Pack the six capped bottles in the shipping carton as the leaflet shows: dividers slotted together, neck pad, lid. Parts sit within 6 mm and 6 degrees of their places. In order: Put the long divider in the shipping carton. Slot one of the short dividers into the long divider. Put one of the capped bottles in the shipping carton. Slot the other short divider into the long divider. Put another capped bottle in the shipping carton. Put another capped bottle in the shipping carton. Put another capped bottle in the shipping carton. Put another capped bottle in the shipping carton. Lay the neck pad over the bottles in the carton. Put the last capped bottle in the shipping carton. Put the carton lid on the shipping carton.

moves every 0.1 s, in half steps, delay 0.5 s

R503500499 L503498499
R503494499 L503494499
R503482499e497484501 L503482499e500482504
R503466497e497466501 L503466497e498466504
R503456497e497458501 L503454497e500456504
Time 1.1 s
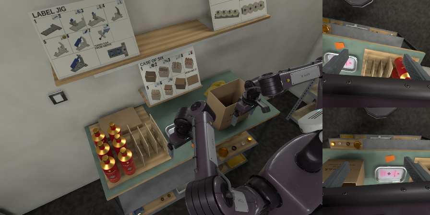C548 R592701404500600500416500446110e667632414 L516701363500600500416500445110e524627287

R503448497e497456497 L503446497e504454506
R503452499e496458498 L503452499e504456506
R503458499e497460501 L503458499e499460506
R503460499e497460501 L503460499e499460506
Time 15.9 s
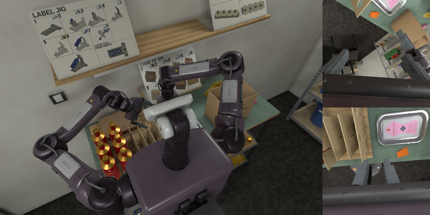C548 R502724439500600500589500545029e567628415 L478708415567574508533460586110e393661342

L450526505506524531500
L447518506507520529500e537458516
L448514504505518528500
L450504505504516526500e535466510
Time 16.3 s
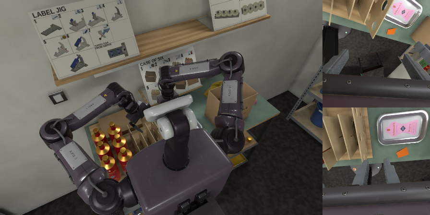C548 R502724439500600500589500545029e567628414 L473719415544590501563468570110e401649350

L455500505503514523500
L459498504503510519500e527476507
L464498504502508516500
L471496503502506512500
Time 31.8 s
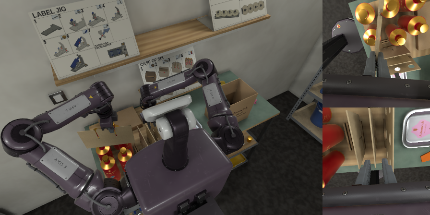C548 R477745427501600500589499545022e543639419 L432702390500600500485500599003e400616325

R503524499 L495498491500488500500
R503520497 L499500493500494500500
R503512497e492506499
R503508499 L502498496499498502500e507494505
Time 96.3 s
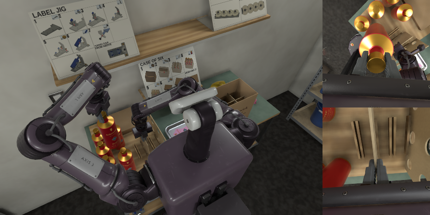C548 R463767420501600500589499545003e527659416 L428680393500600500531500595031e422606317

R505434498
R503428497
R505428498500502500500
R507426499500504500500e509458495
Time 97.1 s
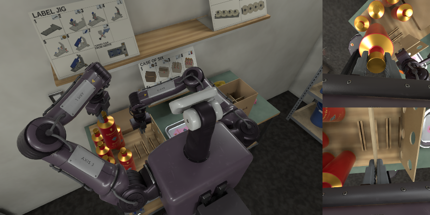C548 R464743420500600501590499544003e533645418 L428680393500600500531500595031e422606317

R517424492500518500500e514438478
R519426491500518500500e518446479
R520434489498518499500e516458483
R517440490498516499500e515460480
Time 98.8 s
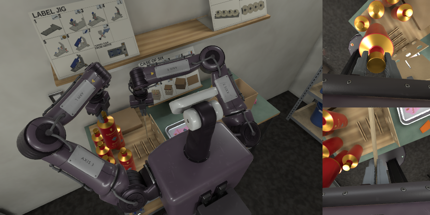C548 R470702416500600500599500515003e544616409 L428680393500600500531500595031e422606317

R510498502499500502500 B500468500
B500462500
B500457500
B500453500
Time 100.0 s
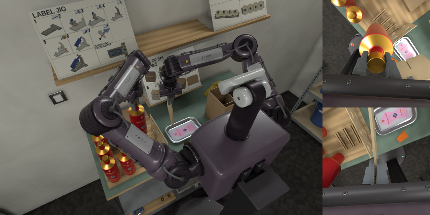C548 R508702435500600500599500515003e580616427 L465680412500600500531500595031e457606335

B500434500
B500436500
B499438501
B499440501
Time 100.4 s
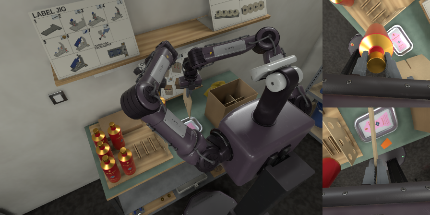C548 R534702448500600500599500515003e605616440 L491680426500600500531500595031e482606348

B500443500
B500446500
B500451500
B500456500
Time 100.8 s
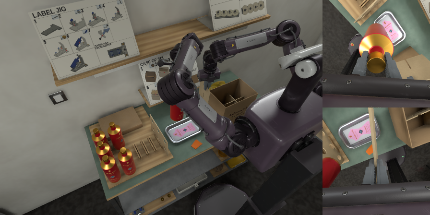C548 R560702462500600500599500515003e631616454 L518680439500600500531500595031e508606361

B500461500
B500466501
B500472500
B500478500
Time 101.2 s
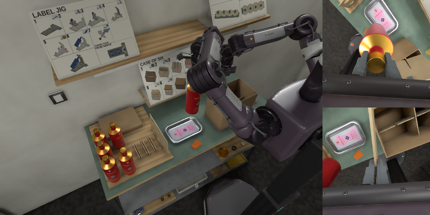C548 R585702474500600500599500515003e659617468 L542680451499600500531501595031e536606375

B500484500
B500491500
hold
hold
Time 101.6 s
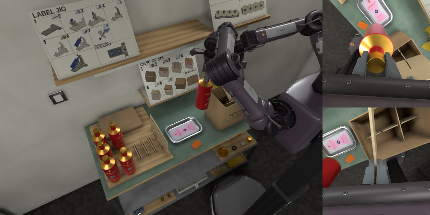C548 R597702481500600500599500515003e670617473 L555680458499600500531501595031e547606381

hold
hold
hold
hold
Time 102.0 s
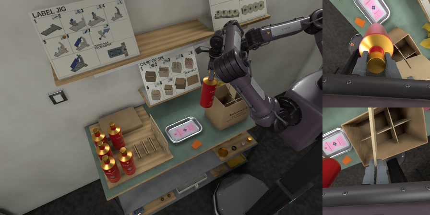C548 R603702483500600500599500515003e677616477 L561680461499600500531501595031e554606384

hold
hold
hold
R502502496
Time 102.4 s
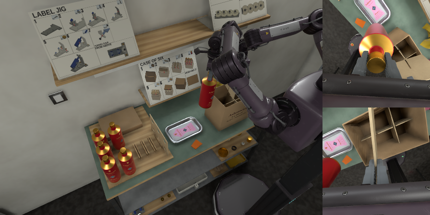C548 R601702483500600500599500515003e676616477 L559680460500600500531500595031e554606384

R503504497
R508506497
R508508497
R506510496
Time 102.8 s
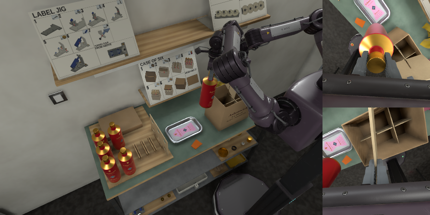C548 R602702483500600500599500515003e677616477 L560680460500600500531500595031e554606384

R506512496
R506516496
R505520498
R505520498
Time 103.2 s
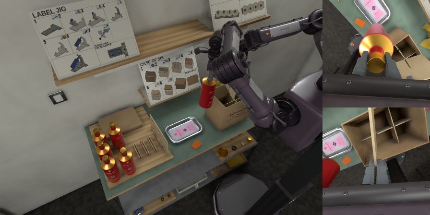C548 R602703483500600500599500515003e677617477 L560680460500600500531500595031e554606384

R505522498
R505522498
R505524498500496500500
R505524498500494500500
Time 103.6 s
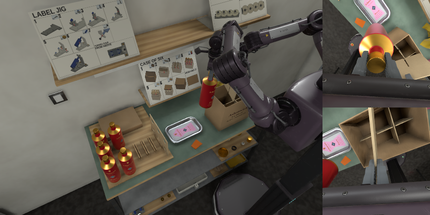C548 R603707482500600500599500515003e677619479 L560680460500600500531500595031e554606384

R505524498502492501500
R506526501501490503500
R506526501499486502500
R507526499500484500500
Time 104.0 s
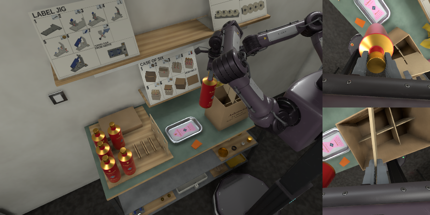C548 R603712482500600500599500516003e676621480 L560680460500600500531500595031e554606384

R507528499500484500500
R505526498500484500500
R505526498500484500500
R507526499502486501500
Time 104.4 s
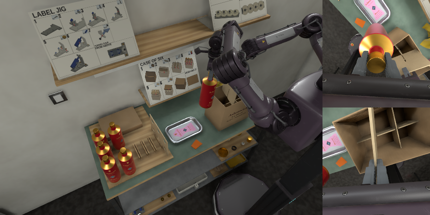C548 R603718483500600500597500523003e676624482 L560680460500600500531500595031e554606384

R505524498502488501500
R504520500500490500500
R504518500499492502500
R503516499e492506499
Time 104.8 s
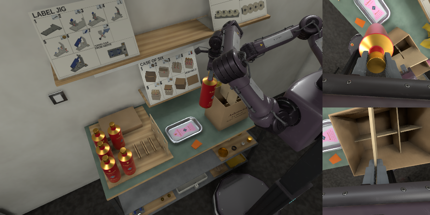C548 R604724483500600500594500535003e674626482 L560680460500600500531500595031e554606384

R504512500500498500500
R504508500
R503504497
R503502497
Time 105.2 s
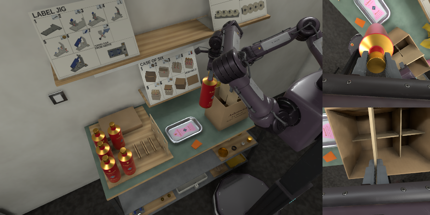C548 R604730483500600500590500543003e673628483 L560680460500600500531500595031e554606384

hold
hold
hold
hold
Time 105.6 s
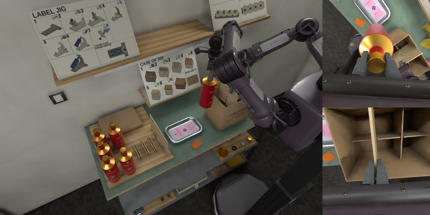C548 R604733483500600500589500545003e672629483 L560680460500600500531500595031e554606384

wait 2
R504500500
R504502500
R505504498
R505506498
R505506498
R503508497
R503510497
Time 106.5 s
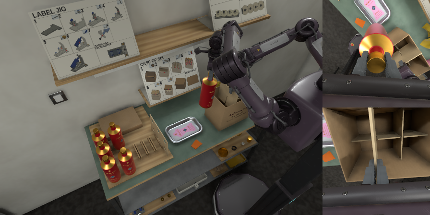C548 R604733483500600500589500545003e672630483 L560680460500600500531500595031e554606384

R505510498
R504510500
R503510499
R503510499
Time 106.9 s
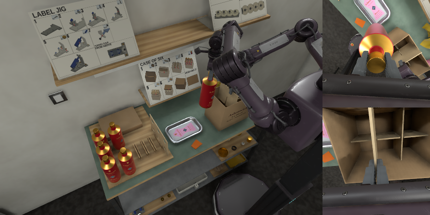C548 R604735483500600500589500545003e672630484 L560680460500600500531500595031e554606384

R503510497
R503508497
R505508498
R504510500
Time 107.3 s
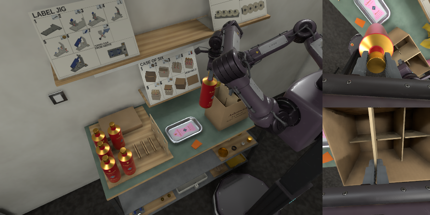C548 R604738483500600500589500545003e671632484 L560680460500600500531500595031e554606384

R504510500
R503510497
R503508497
R503508499
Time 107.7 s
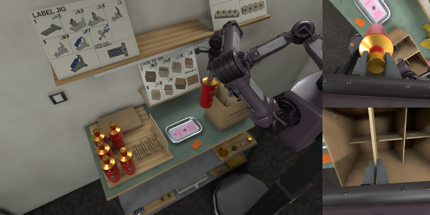C548 R604740483500600500589500545003e671633484 L560680460500600500531500595031e554606384

R503508499
R503508497
R503508497
R503510497
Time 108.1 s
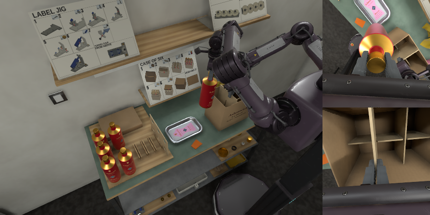C548 R604742483500600500589500545003e670635485 L560680460500600500531500595031e554606384

R504510500
R504510500
R503510499
R503510497
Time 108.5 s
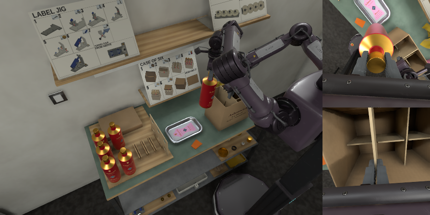C548 R604745483500600500589500545003e669637485 L560680460500600500531500595031e554606384

R505510498
R505510498
R505510498
R503508499
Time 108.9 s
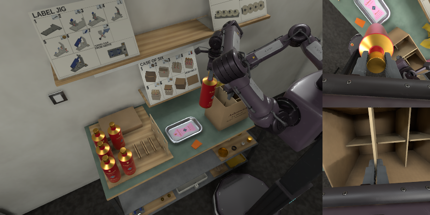C548 R604747483500600500589500545003e669638485 L560680460500600500531500595031e554606384

R503508499
R504508500
R504510500
R503510497
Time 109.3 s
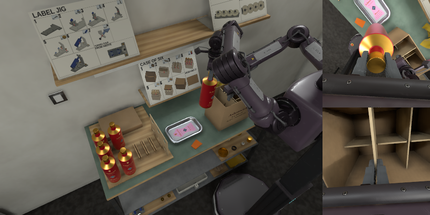C548 R604750483500600500589500545003e668640485 L560680460500600500531500595031e554606384

R503508497
R503508499
R503508499
R503510497
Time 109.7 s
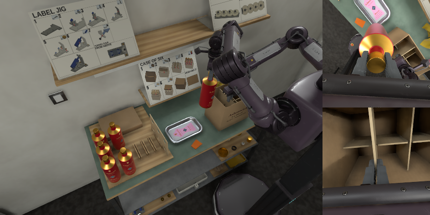C548 R604752483500600500589500545003e668641486 L560680460500600500531500595031e554606384

R505510498
R504510500
R503508499
R503508497
